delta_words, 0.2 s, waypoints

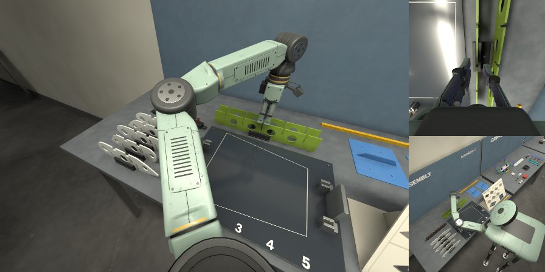R 238 363 492, 0 100 0, 45 0 90, 26. Base. Head 15 43. Camera 458, 0 69 73, 100 0 0

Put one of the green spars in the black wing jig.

R left 1 down 22 tipaway 0 B500500500
